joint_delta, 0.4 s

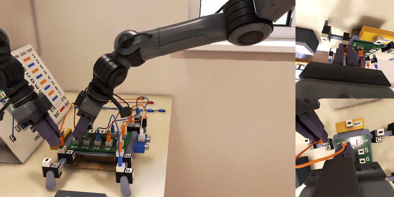R joints 45 -20 -97 59 -42 -28 57, 266 316 104, 0 48 -88, 100 1 0, 13. L joints 13 87 -72 111 -27 9 12, 206 360 112, 0 -51 -86, 100 0 0, 13. Torso joints 618. Base. Camera -423 39 504, 92 11 -38, 12 -99 0

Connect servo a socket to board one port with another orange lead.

R508494482492507514513487 L498492499490501500496487 T499 B500500500
